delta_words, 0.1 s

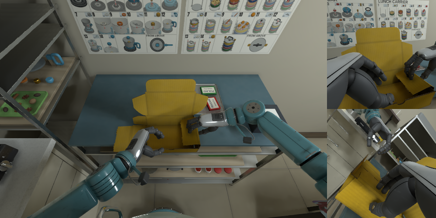R 131 557 319, -42 91 7, -91 -42 4, 32, tips 15 24 124, 21 70 125, 4 70 125. L -11 504 243, 66 71 26, 8 28 -96, 30, tips 15 -23 124, 21 -68 125, 4 -69 125. Base. Head 0 52. Camera 621, 0 79 62, 100 0 0

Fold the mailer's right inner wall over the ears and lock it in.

R down 1 tipaway 0 close 1t500499500i500499500m500499500 L right 43 down 2 near 1 tipaway 5 tipleft 4 close 6t500501500i500499500m500499500 B500500500 E501500
